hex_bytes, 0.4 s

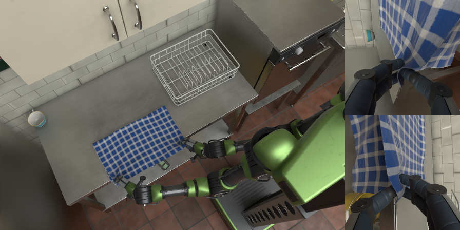R 25 1430 476, -76 42 50, -27 -90 34, 0, tips 0 -6 145, 12 2 147, -12 2 147. L -305 1432 279, -74 42 52, 30 90 -30, 0, tips 0 5 145, 12 -6 148, -12 -5 147. Camera 2360, -2 91 41, 100 3 0

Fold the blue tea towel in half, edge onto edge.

7B95758E3670863748FFF800800800800800800800800800817A8F8E699D7A37B1FFF800800800800800800800800800
